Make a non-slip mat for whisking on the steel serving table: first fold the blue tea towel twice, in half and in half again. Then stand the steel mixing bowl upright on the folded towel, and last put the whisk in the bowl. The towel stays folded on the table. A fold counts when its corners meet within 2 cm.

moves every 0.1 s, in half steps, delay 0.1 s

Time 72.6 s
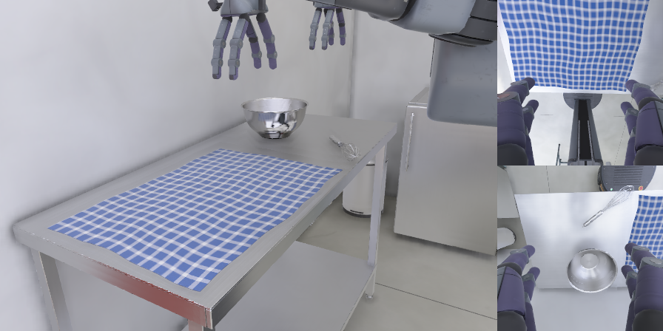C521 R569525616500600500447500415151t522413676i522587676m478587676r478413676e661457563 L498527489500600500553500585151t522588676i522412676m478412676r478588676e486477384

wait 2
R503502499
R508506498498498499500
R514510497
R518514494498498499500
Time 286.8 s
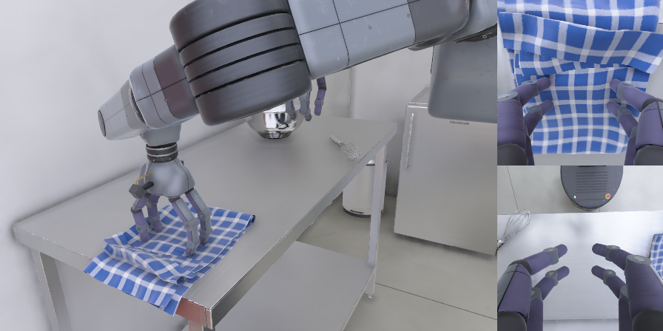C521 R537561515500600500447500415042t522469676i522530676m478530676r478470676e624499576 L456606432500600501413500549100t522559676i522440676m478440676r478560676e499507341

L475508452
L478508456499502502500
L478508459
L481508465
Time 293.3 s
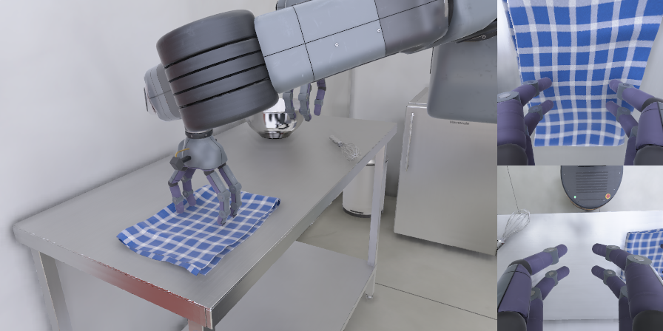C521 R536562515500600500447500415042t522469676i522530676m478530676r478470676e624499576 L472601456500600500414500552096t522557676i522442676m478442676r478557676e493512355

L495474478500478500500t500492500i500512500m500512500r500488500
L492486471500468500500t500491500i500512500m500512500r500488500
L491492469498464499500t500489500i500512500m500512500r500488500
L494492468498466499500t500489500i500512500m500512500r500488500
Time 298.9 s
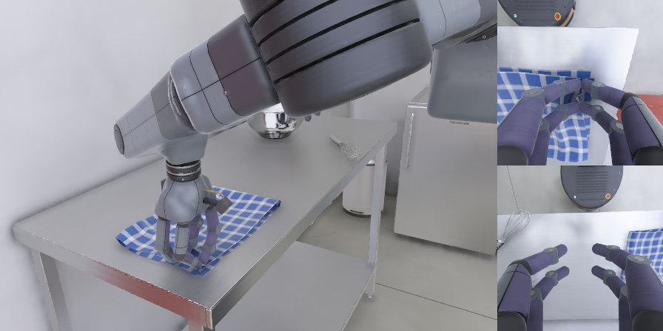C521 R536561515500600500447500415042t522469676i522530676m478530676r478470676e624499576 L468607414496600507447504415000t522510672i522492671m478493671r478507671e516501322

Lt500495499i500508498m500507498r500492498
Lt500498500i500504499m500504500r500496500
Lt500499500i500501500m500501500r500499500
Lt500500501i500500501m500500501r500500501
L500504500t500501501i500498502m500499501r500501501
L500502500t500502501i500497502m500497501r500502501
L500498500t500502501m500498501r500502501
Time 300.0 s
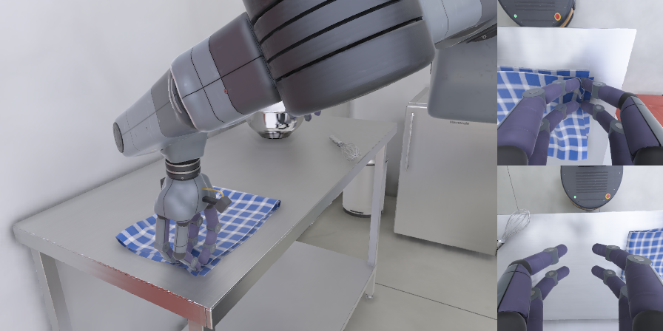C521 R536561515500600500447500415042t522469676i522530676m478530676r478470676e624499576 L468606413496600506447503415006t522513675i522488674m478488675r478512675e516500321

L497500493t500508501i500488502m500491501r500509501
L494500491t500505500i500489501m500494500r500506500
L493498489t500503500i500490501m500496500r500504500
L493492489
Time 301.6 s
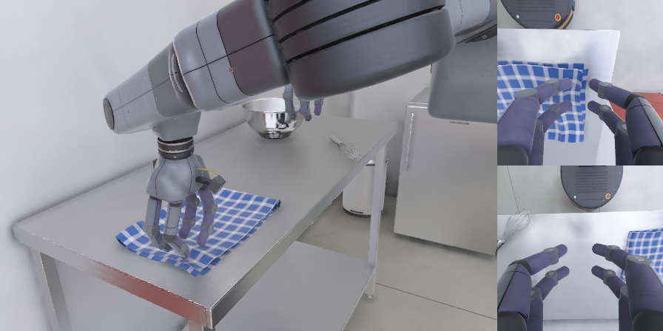C521 R537561515500600500447500415042t522469676i522530676m478530676r478470676e624499576 L466597412496600507447503415028t522524676i522476676m478477676r478523676e518498320

L495530481
L497526482
L499518486
L501512487
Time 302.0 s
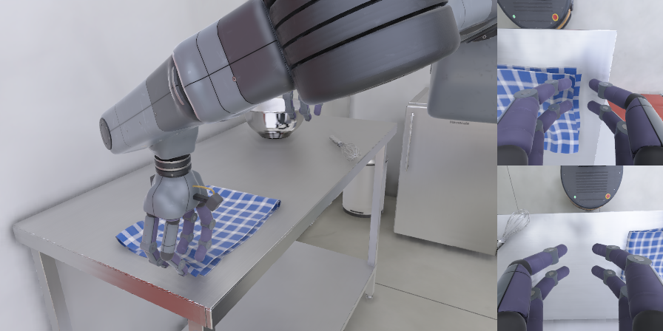C521 R536561515500600500447500415042t522469676i522530676m478530676r478470676e624499576 L465603408496600507447504415028t522524676i522476676m478477676r478523676e519498319

L503510488
L501508491
hold
L501500498
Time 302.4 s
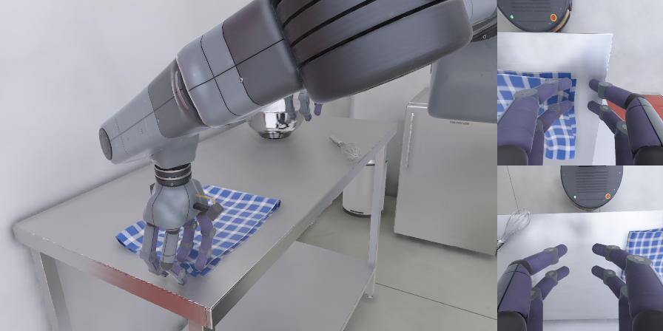C521 R537561515500600500447500415042t522469676i522530676m478530676r478470676e624499576 L465606406496600507447503415028t522524676i522476676m478477676r478523676e519498318

hold
hold
hold
hold
L499502502
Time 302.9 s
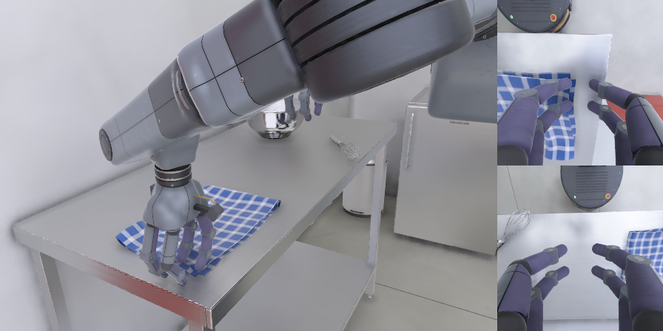C521 R537561515500600500447500415042t522469676i522530676m478530676r478470676e624499576 L466606405496600507447503415028t522524676i522476676m478477676r478523676e520497318

hold
L500504500
hold
L500504500
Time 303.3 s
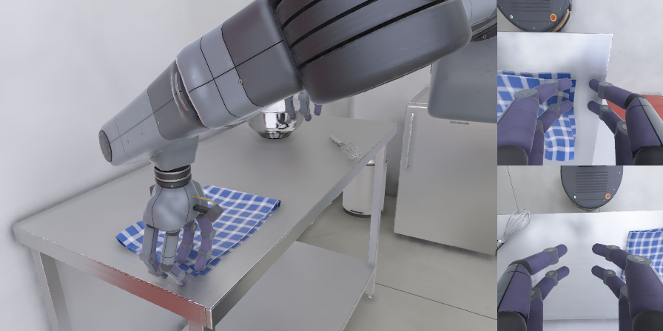C521 R537561515500600500447500415042t522469676i522530676m478530676r478470676e624499576 L465606406496600507447504415028t522524676i522477676m478477676r478523676e519498319

hold
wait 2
L502478501
L506450506
L521434520
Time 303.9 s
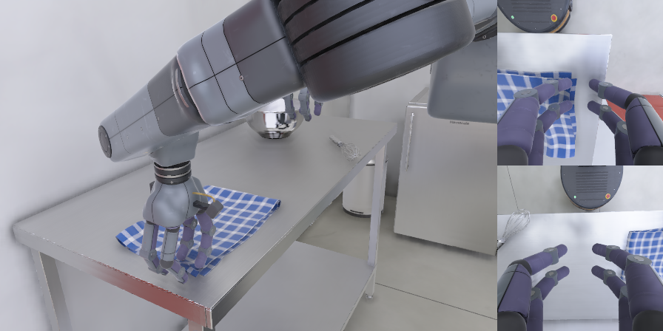C521 R536562515500600500447500415042t522469676i522530676m478530676r478470676e624499576 L466601406496600507447504415028t522524676i522476676m478477676r478523676e521496318

L537430532
L534442532
L522460525
L512482512
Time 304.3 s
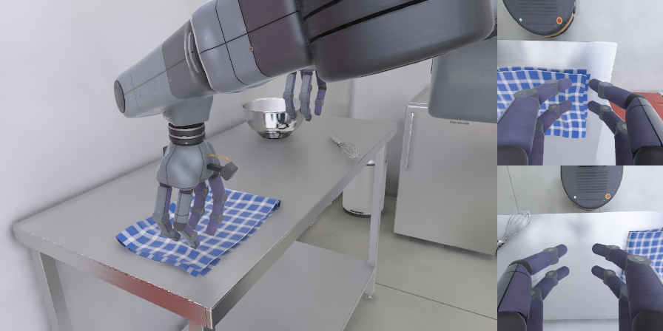C521 R537561515500600500447500415042t522469676i522530676m478530676r478470676e624499576 L473588412496600506447503415028t522524676i522476676m478477676r478523676e522495317

hold
L498500499
hold
R498500499 L499500502t500496500i500505500m500504500r500496500
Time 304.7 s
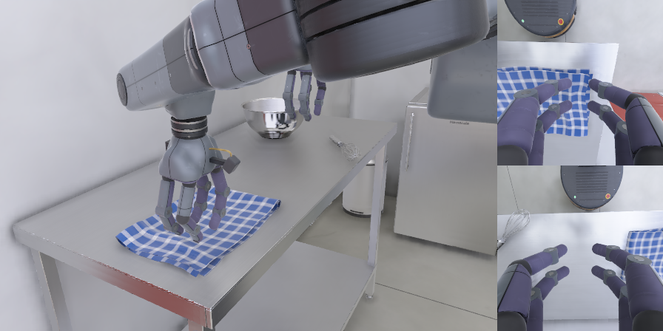C521 R536561515500600500447500415042t522469676i522530676m478530676r478470676e624499576 L473588412496600506447503415028t522524676i522476676m478477676r478523676e522495317

R478508489 L491500504501500498500t500495500i500506500r500495500
R456518476 L480502506503502495500t500495500i500506500m500505500r500495500
R432526461 L470504507507502492500t500495500i500506499m500505500r500495500
R417530452 L463504508508500491500t500495500i500506500m500505500r500495500
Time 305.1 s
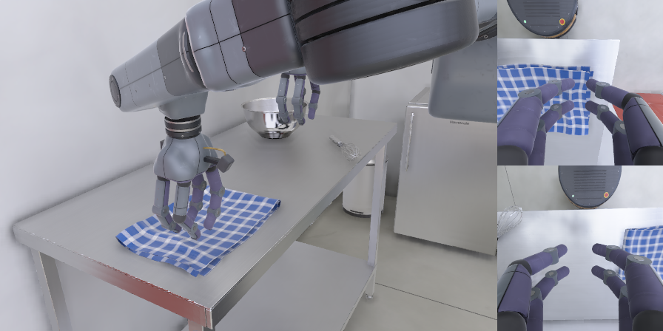C521 R528565511500600500447500415042t522469676i522530676m478530676r478470676e613501573 L469588414499600509447507416016t522517676i522483676m478482676r478518676e520496318

R412532449500500500500 L459504510508500491500t500495500i500506500m500505500r500495500
R412532449 L462504512506502490500t500495500i500505500m500505500r500495500
R413532450 L463504510506502490500t500495500i500506500m500505500r500495500
R413534450 L463504510508500491500t500495500i500506500m500505500r500495500
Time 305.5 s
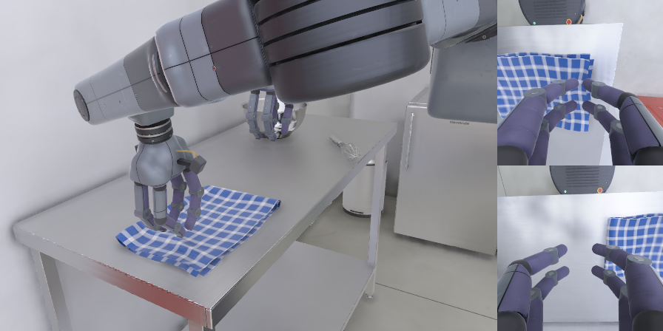C521 R508572499501600500447501415042t522469676i522530676m478530676r478470676e591505564 L461589417508599514447516417002t522511676i522489676m478488676r478512676e515500322

R412534449e421512445 L463504510508500491500t500495500m500505500r500495500
R412532449e422508439 L463504510508502491500m500505500r500495500
R412534449 L463504510508502491500t500496498i500507497m500505498r500495498
R415538451 L464504513508500491500t500496498i500508497m500505498r500494498
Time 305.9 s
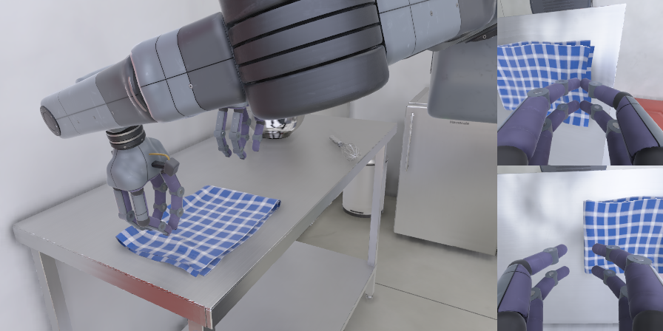C521 R491579490501600500447501415042t522469676i522530676m478530676r478470676e577506554 L454590419515597519448524418000t522508676i522491677m478491676r478508677e511502326

R422542455 L459506517508500491500t500496498m500505498
R429546459 L453510520507502488500r500495498
R437552462 L447512526508502486500
R442556465 L445514530511502486500e462526559
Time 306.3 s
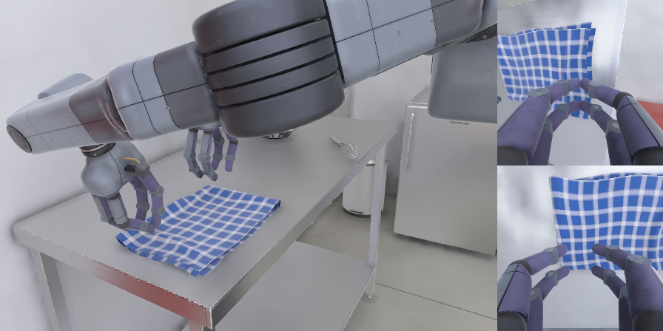C521 R474589480501600500447501415042t522469676i522530676m478530676r478470676e563511538 L444591423524594525449534421000t522508676i522493677m478492676r478507676e505508334

R449556469 L447516529510502487500i500506497
R457554471 L453514528509500489500t500497498
R472544481 L472510518506500494500m500504498r500496498
R486532492 L489506507503500499500i500505498
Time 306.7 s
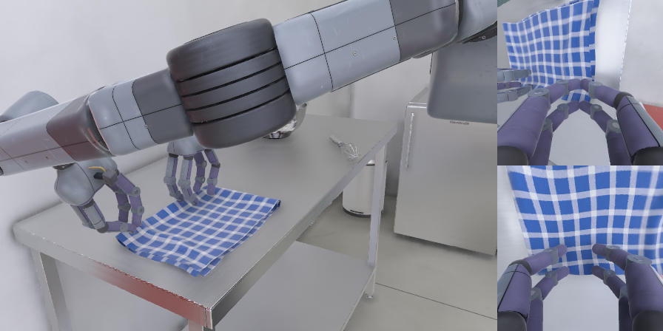C521 R463602472501600500447501415042t522469676i522530676m478530676r478470676e555517520 L433595430534589531453545424000t522508676i522493676m478492676r478507676e496515350

R496524500 L497504501i500505498
R502520501 L502502501500500500500t500497499
R502514501 L502502501
Rm500501500
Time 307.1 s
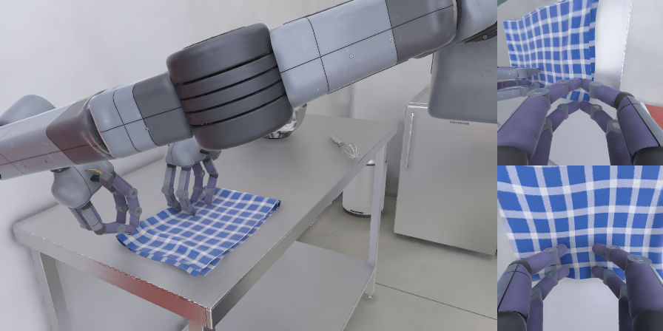C521 R462606472500600500447500415042t522469676i522530676m478530676r478470676e555518519 L433595430534588532453546424000t522509676i522493676m478492676r478508676e496515351

Li500504498
Rm500502500
Rr500499500 L502502501
L502514508r500497498
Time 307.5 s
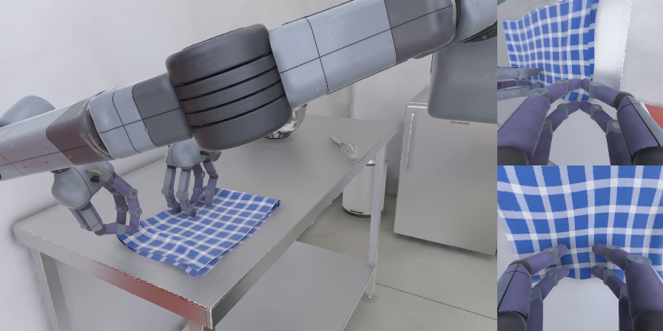C521 R462606472500600500447500415042t522469676i522530676m478530676r478470676e555518519 L433596430534588532453546424000t522508676i522493676m478492676r478508676e496515350

L505528515m500503498
L503534514t500498498
Rm500502500 L500532507
L501524503t500493497i500512495m500510496r500490496
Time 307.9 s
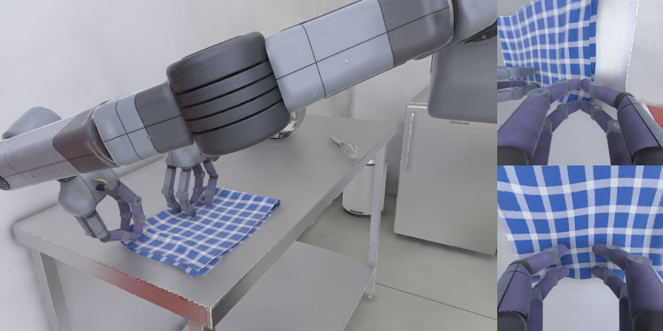C521 R462606472500600500447500415042t522469676i522530676m478530676r478470676e555518519 L433602432535588532453546425000t522509675i522493676m478492675r478508675e495517353

L500518500t500481491i500527485m500525486r500475486
L500512500t500472484i500540473m500538475r500462475
L502508501t500471483i500540472m500539474r500461474
L504504505i500540472m500538475
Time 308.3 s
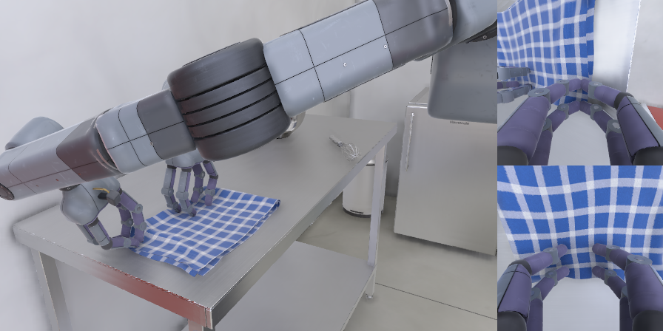C521 R462606472500600500447500415042t522469676i522530676m478531676r478470676e555518519 L433605433534588532453546424000t522507675i522494675m478493674r478506674e495519354

L505500508
Ri500501500 L506498509i500541473
Rm500500501 L506498509t500472484
L503500507
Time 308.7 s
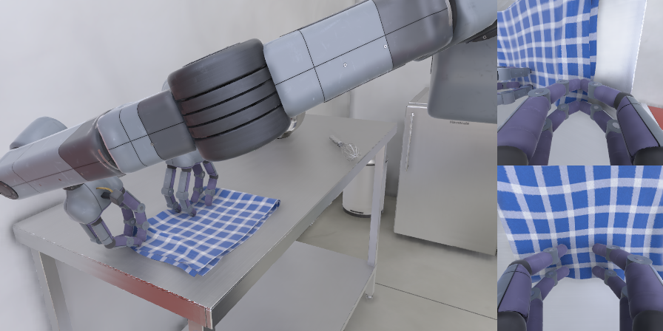C521 R462606472500600500447500415042t522469676i522531676m478531676r478470676e555518519 L435606434534588532453545424000t522506675i522494675m478493674r478506674e495519354

Li500541472
Ri500501499
hold
Rm500501500
Ri500500501
Ri500499501 L500496500
L499476497
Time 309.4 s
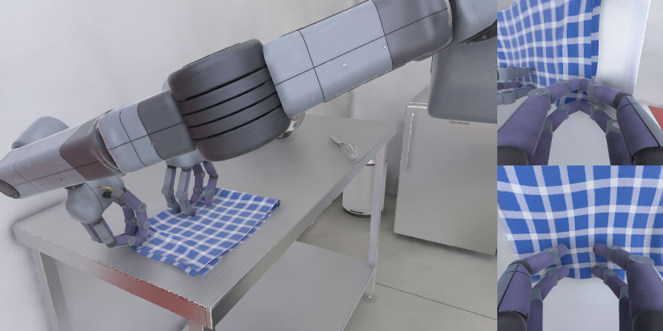C521 R462606472500600500447500415043t522469676i522532675m478531676r478470676e555518519 L435606435534588532453545424000t522506675i522494676m478493674r478506674e495519354

L501454494499500502500i500541473m500538476r500462476
L513446487495500504500t500484490i500527483m500525485r500475485
L530450478489498510500t500506498i500499496m500498497r500502497
L550460465483498516500t500520501i500478500m500479501r500522501
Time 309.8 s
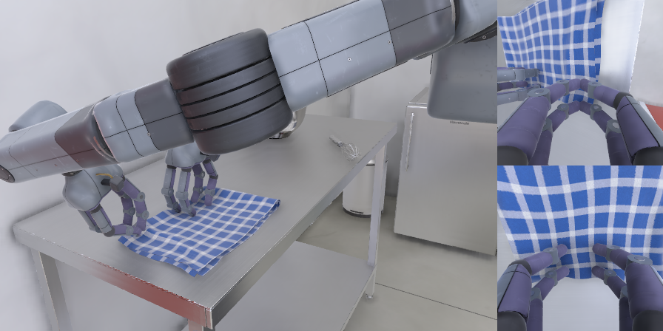C521 R462606472500600500447500415042t522469676i522531676m478531676r478470676e555518519 L436598433533589530452544424000t522506675i522494676m478493674r478506675e496516350

L566466456480500521500t500522502i500475501m500477502r500524502
L574468451477500523500t500517502
L575468450477498523500i500491501
L572472455478498521500
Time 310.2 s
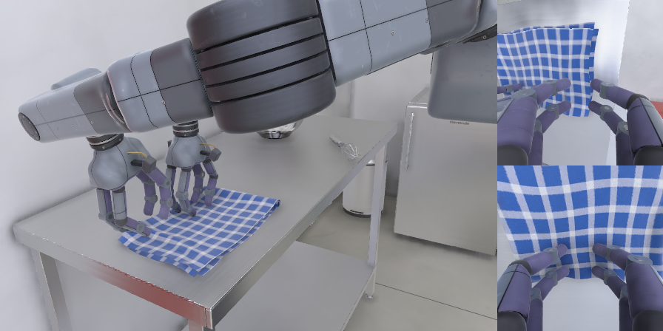C521 R462606472500600500447500415042t522469676i522531676m478531676r478470676e555518519 L448590423517597517448524418037t522528676i522472675m478473675r478527676e505506333

L567474459479498520500
L549480469483498513500
L529488480489500507500
L512496491
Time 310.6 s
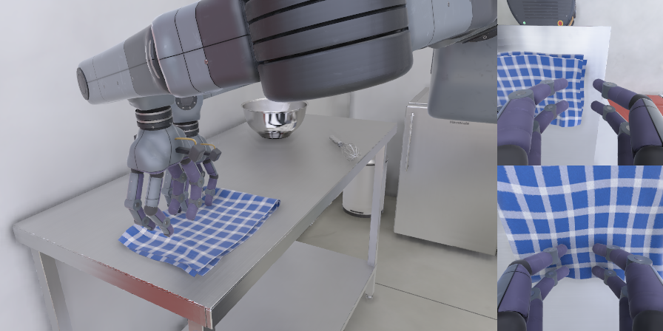C521 R462606472500600500447500415042t522469676i522531676m478531676r478470676e555519519 L462584414501600503447503415042t522530676i522470676m478470676r478530676e515499322

hold
hold
hold
hold
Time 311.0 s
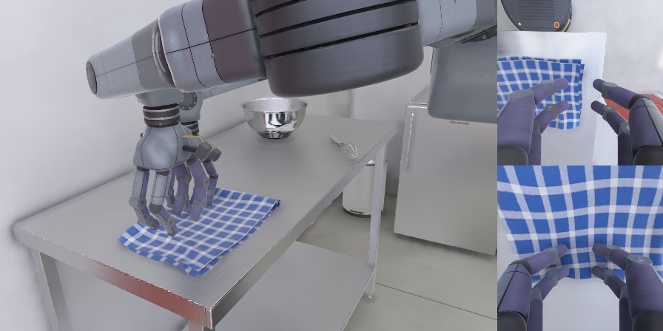C521 R462606472500600500447500415042t522469676i522531676m478531676r478470676e555518519 L463584412500600500447500415042t522530676i522470676m478470676r478530676e515498322

R500474500 L501492494
R501446503 L503484483
R508432517503498499500 L506478475
R519430530505494499500m500499500 L507476469
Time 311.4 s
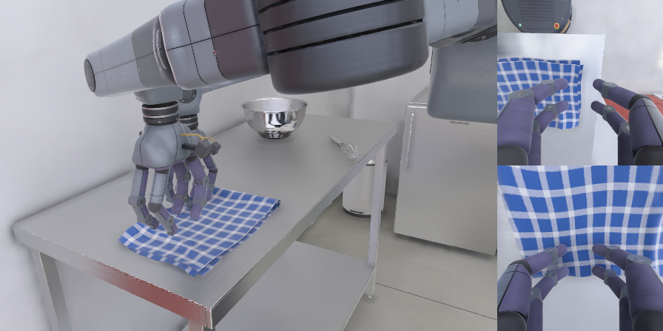C521 R462601472500600500447500415042t522469676i522531676m478531676r478469676e555516521 L463582411500600500447500415042t522530676i522470676m478470676r478530676e517497321

R532438552508490498500 L508474463
R541448572514488497500 L507476458
R543452580515486495500 L507478458
R543452580515486495500 L507478458
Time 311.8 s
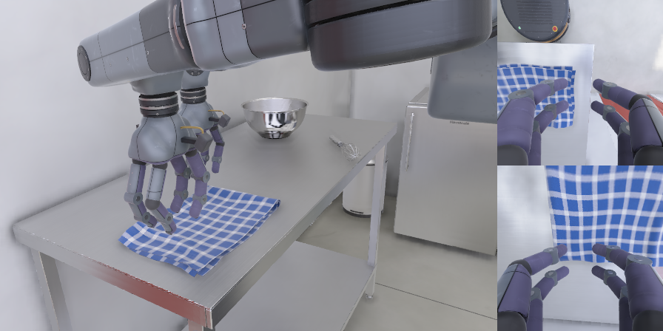C521 R470586486500600509454508411042t522469676i522531676m478530676r478469676e561506536 L465576401500600500447500415042t522530676i522470676m478470676r478530676e526492314

R545452581515486495500 L506480455
R545454581515486495500 L507480453
R545458584516486496500 L507480453e540488480
R549464586518484494500 L507482453
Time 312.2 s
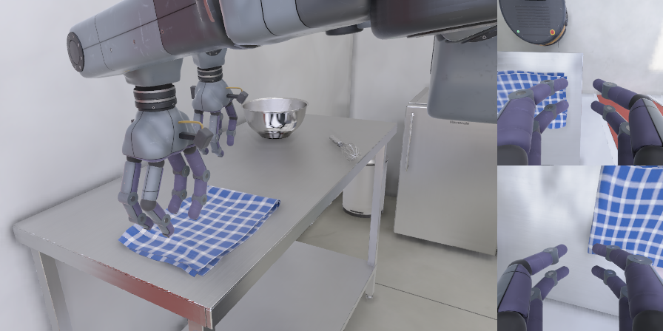C521 R478576501501598518463517409042t522469676i522531676m478530676r478469676e567501545 L466572392500600501447501415042t522530676i522470676m478470676r478530676e532488311

R549470586516486493500 L506486459
R548476587515486495500 L506490464
R548484590516486496500 L504490467
R550490591516486496500 L504490470
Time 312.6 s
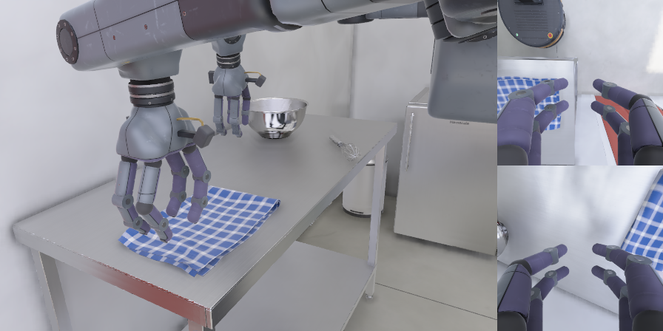C521 R489569521501595530474529408042t522469676i522531676m478530676r478469676e578494556 L468569383500600501447501415042t522530676i522470676m478470676r478530676e540486307

R548492590515486495500 L506492471
R549494588515486495500 L506492471
R549496588515486495500 L504492470
R551496589515488498500e567480532 L504494470
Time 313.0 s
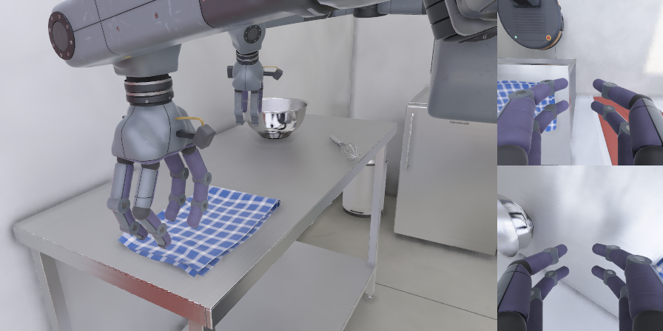C521 R502567544499591542487542410042t522469676i522531676m478530676r478469676e596490567 L469567375500600500447501415042t522530676i522470676m478470676r478530676e547483305

R551496589515488498500 L504494470
R551494589515486495500 L505494468
R551496589515486495500 L505494468
R549494588515486498500 L505494468e527498493
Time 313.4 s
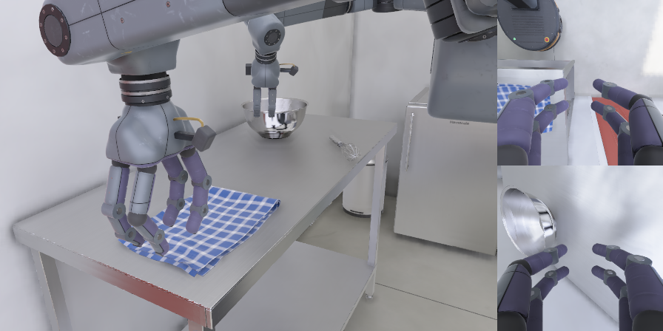C521 R512566562497586551496551414042t522469676i522531676m478530676r478469676e608488572 L470566369500600500447500415042t522530676i522470676m478470676r478530676e551481304

R549494588515486498500 L507494469
R549494586514488497500 L507494469
R543496575514490497500e560494506 L504494474
R534498560511492497500 L501496479
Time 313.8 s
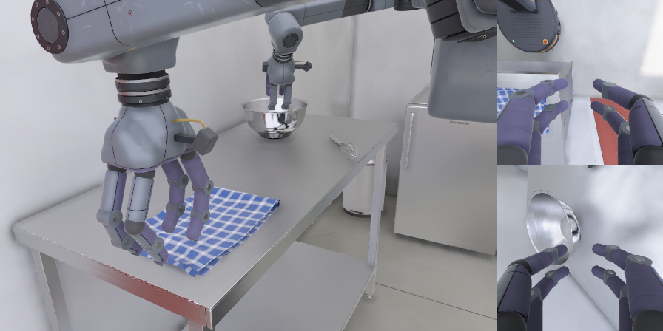C521 R522565582492580559507560420042t522469676i522530676m478530676r478469676e625487576 L471564362500600500447501415042t522530676i522470676m478470676r478530676e557480303

R519498537508494498500 L501498487
R509500520 L500500493
R503500507 L499500497
hold
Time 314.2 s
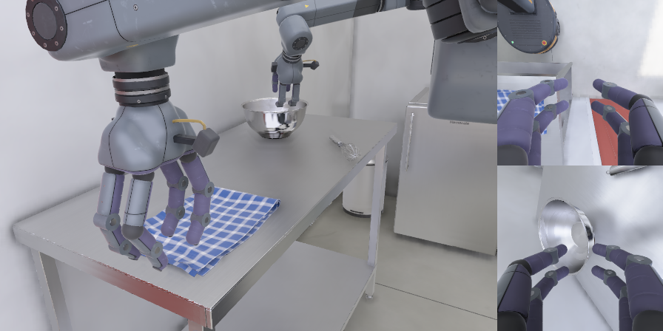C521 R528564591491577564511564424042t522469676i522530676m478530676r478469676e633487576 L471564359500600500447500415042t522531676i522470676m478470676r478530676e559480303

R500500500500500500500
hold
R502504501
R502526508
R501550517
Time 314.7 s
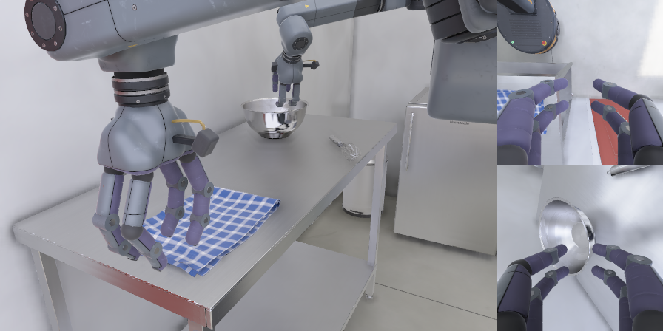C521 R528565591491577564511564424042t522469676i522530676m478530676r478469676e633487576 L471564359500600500447500415042t522530676i522470676m478470676r478530676e559480303

R498564522
R495564523t500505500i500496500m500495500r500505500
R497558520i500495500r500506500
R498550515t500505500i500495500m500495500
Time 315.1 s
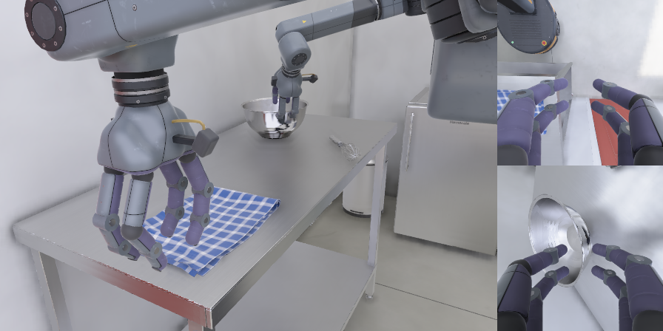C521 R527579596491577564511564424037t522472676i522529676m478528676r478472676e630492576 L471564359500600500447500415042t522530676i522470676m478470676r478530676e559480303

R499540513t500506498i500491497m500491497r500509497e488508500
R500532512t500501500i500498500m500499500r500501500e491502499
R498518508r500499500
hold
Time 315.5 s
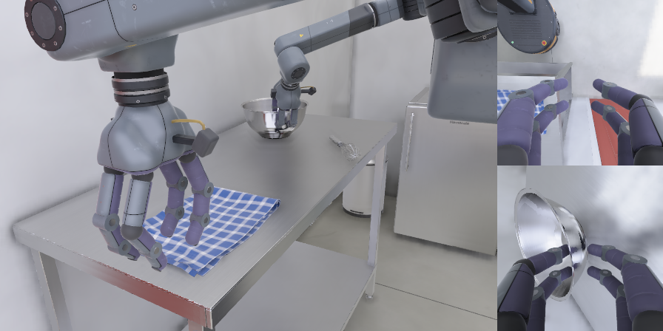C521 R527587599491577564511564424026t522477675i522522675m478521675r478478675e628493576 L471564359500600500447500415042t522530676i522470676m478470676r478530676e559479303

hold
R501498498t500504500i500496500m500496500r500504500
Rt500505500i500495500m500495500
Rt500505500i500495500m500495500r500505500
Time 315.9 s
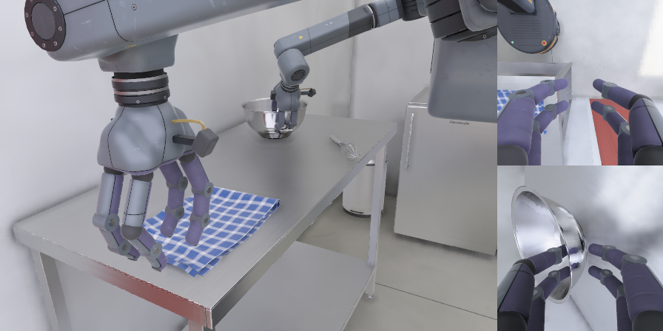C521 R527588599491577564511564424025t522478676i522522676m478523676r478477676e628493576 L471564359500600500447500415042t522530676i522470676m478470676r478530676e559479303

Rt500505500i500495500m500495500r500505500
Rt500505500i500495500m500495500r500505500
Rt500505500i500495500m500495500r500505500
Rt500502500i500495500m500495500r500505500
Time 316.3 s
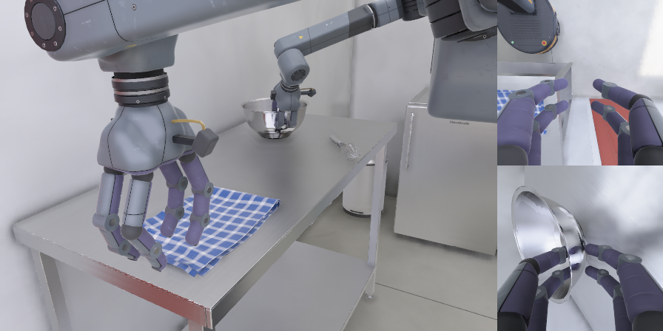C521 R527588599491577564511564424014t522483676i522517676m478517676r478483676e628493576 L471564359500600500447500415042t522530676i522470676m478470676r478530676e559479303

Rt500499500i500495500m500495500r500505500
Rt500499500i500495500m500495500r500505500
Ri500495500m500495500r500500499
Ri500498500m500494500
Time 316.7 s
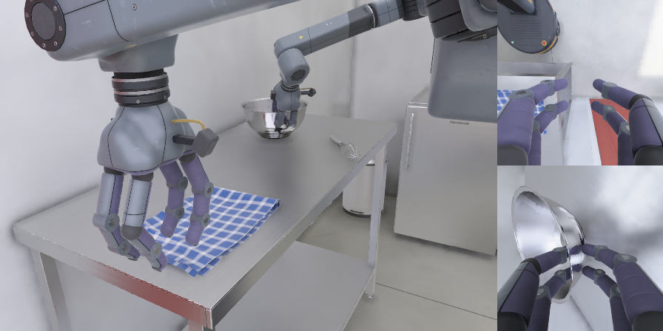C521 R527588599491577564511564424008t522484676i522511676m478511676r478486677e628493576 L471564359500600500447500415042t522530676i522470676m478470676r478530676e559479303

Rt500507497i500492496m500492496r500510496
Rt500518492i500477487m500477487r500527488
Rt500522490i500471483m500471483r500533484
Rt500519491m500470483
Rm500470482
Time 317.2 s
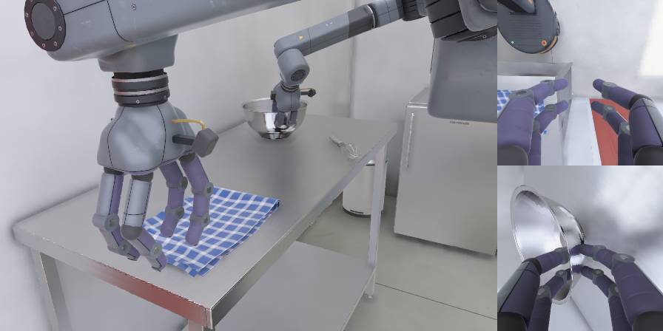C521 R527588599491577563511564424001t522488675i522508675m478509676r478489675e628493576 L471564359500600500447500415042t522531676i522470676m478470676r478530676e559479303

Rt500517492r500529484
hold
hold
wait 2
R501494498
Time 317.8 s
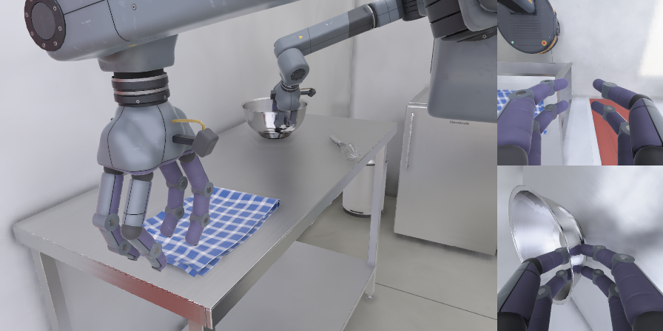C521 R527588599491577563511563423000t522489675i522508675m478509676r478489675e628493576 L471564359500600500447500415042t522531676i522470676m478470676r478530676e559479303

hold
hold
hold
R500470493500498500500
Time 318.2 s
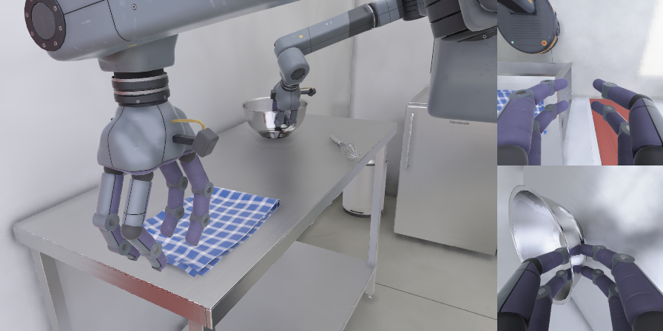C521 R527588599491577563511563423000t522489675i522508675m478509676r478489675e629493576 L471564359500600500447500415042t522530676i522470676m478470676r478530676e559479303

R499440486498496499500
R499420478497496501500t501518491i500470483m500467480r500532482
R499420467496496500500t501521489i500467480m500464477r500535479
R493430446498488499500t500523488i500463477m500461474r500539476
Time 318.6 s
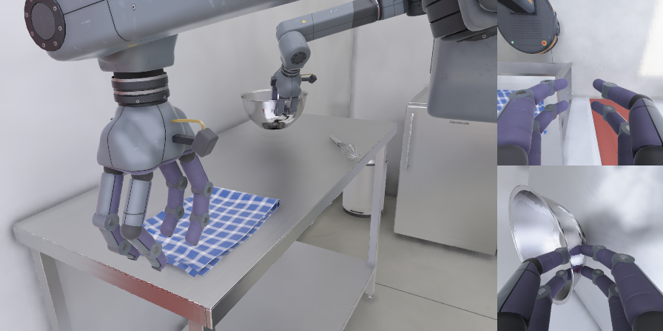C521 R527575595489580559514560422000t522489675i522508675m478509676r478489675e633491576 L471564359500600500447500415042t522530676i522470676m478470676r478530676e559479303

R488452423500480500500t500524486i500462475m500459472r500540474e501482498
R486474407500474500500e492484498
R485490397503472499500t501524487
R485498393503474499500
